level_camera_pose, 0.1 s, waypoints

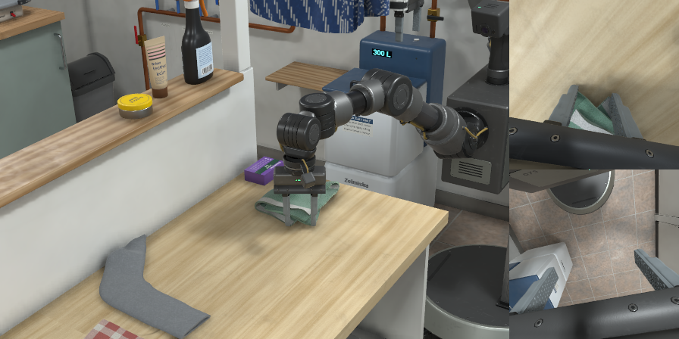R 425 673 2235, 0 100 0, -57 0 -82, 110. L 65 863 1484, 0 100 -5, -100 0 7, 45. Camera 879, -2 44 90, 100 4 0
R606668809500600500443500418110 L516716621500600495400500507045

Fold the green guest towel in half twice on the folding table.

L517716621500600495400500506038
